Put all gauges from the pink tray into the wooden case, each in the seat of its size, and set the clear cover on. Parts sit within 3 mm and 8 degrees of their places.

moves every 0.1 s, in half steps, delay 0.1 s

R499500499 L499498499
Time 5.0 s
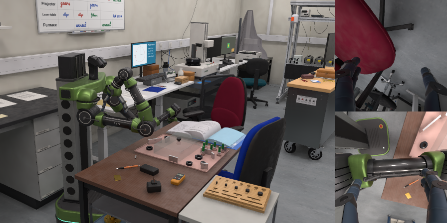C517 R425641713500600500599500484126t500425646i512574647m488574647e475664704 L531751928538588529408533521126t500575645i512426647m488426647e455722865

R497496497 L499494499
R497490497e500494500 L499488499e501490501
R497480497e500482500 L499476499e500478500
R497466500e500470500 L499464499e500464500
R497454500e499458501 L499452499e500452500
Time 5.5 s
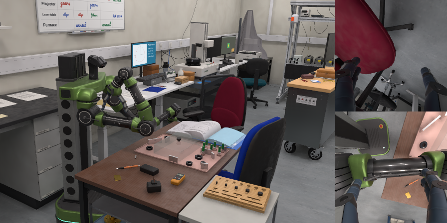C517 R425638713500600500599500484126t500425646i512574647m488574647e475661703 L531748928538588529408533521126t500575645i512426647m488426647e455720865

R497444500e500446500 L499440499e501444501
R497432497e500436500 L499430499e504440501
R497432497e501434499 L497428500e504440501
R497434497e500438500 L497432500e504440501
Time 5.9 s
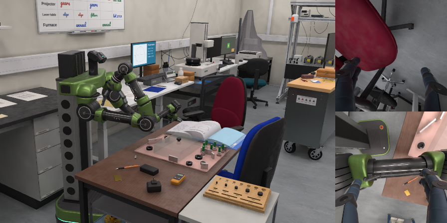C517 R425629713500600500599500484126t500425646i512574647m488574647e475652704 L531738928538588529408533521126t500575645i512426647m488426647e456711865

R499440499e500444500 L497438500e501442501
R499444499e500448500 L499442499e501442499
R499444499e500448500 L499442499e501442499
R497442497e500446500 L499440499e501442499
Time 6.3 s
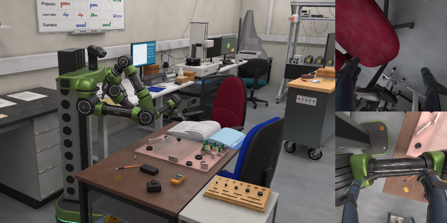C517 R425619713500600500599500484126t500425646i512574647m488574647e475642704 L531729928538588529408533521126t500575645i512426647m488426647e456702865

R496444499e500446500 L499442499e501442499
R496442499e500446500 L499440499e503442500
R496444499e500448500 L499442499e503442500
R499446499e500448500 L499442499e501442499
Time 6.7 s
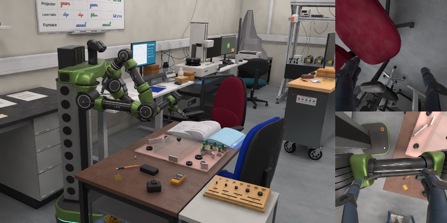C517 R425611713500600500599500484126t500425646i512574647m488574647e475633704 L531721928538588529408533521126t500575645i512426647m488426647e456693865

R499444499e500448500 L499442499e501442499
R499442499e500446500 L499440499e501442499
R497444497e500448500 L499442499e500442500
R497444497e500448500 L499442499e500442500
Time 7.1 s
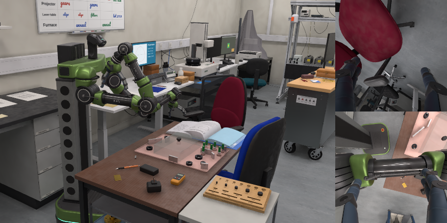C517 R425603713500600500599500484126t500425646i512574647m488574647e476624704 L531712928538588529408533521126t500575645i512426647m488426647e456684865

R497442497e500446500 L499440499e500442500
R497444497e500446500 L499440499e500442500
R497444497e500448500 L497440500e500442500
R496444499e500448500 L497440500e500442500
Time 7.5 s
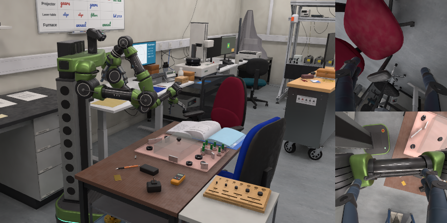C517 R425594713500600500599500484126t500425646i512574647m488574647e475616704 L531703928538588529408533521126t500575645i512426647m488426647e456675865

R496442499e500446500 L497440500e500442500
R496444499e500448500 L499442499e501442499
R499450499e499454501 L499448499e500444497
R499460499e499464501 L499456499e499448499
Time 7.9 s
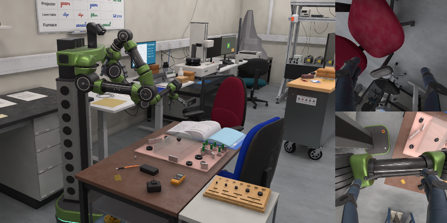C517 R425585713500600500599500484126t500425646i512574647m488574647e475607704 L531694928538588529408533521126t500575645i512426647m488426647e456666865

R497470497 L497470497e499462499
hold
R497492497 L499490499
hold
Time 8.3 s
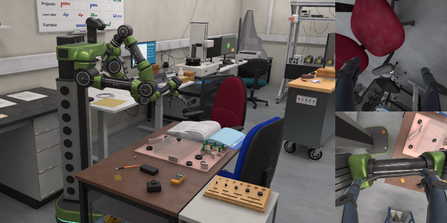C517 R425581713500600500599500484126t500425646i512574647m488574647e475604704 L530690928538588529408533521126t500575645i512426647m488426647e455662865

hold
hold
L498492496t500499500i500501500m500501500
L501478490504506496500t500491500i500509500m500509500
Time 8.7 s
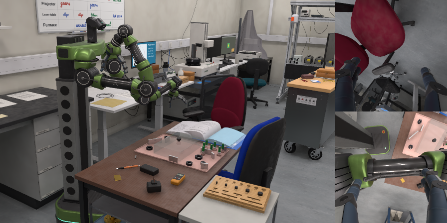C517 R425580713500600500599500484126t500425646i512574647m488574647e475603704 L531690928538588529408533521126t500575645i512426647m488426647e455662865

L506462476508514494500t500488500i500512500m500512500
L515448451510526493500t500489500i500511500m500511500
L524444427510536495500t500489500i500511500m500511500
L532450404507542498500t500489500i500511500m500511500
